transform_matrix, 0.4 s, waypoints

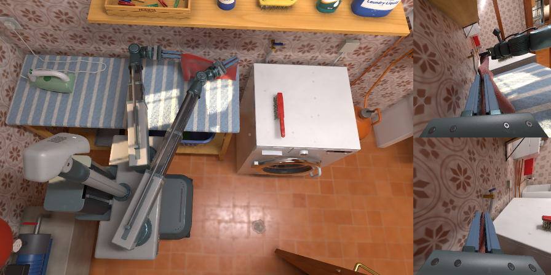R 514 736 197, 80 60 -7, 57 -78 -26, 8. L 197 743 198, 100 0 -6, -2 -97 -26, 8. Camera 348 -144 1400, 1 33 -95, 100 3 2
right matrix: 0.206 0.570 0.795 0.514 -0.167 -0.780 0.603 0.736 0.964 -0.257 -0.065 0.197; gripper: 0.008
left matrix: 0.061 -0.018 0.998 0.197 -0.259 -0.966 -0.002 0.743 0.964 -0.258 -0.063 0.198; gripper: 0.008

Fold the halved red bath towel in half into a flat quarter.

right matrix: 0.210 0.591 0.779 0.514 -0.160 -0.765 0.624 0.750 0.965 -0.255 -0.066 0.198; gripper: 0.005
left matrix: 0.060 -0.014 0.998 0.197 -0.260 -0.966 0.002 0.757 0.964 -0.259 -0.062 0.197; gripper: 0.006
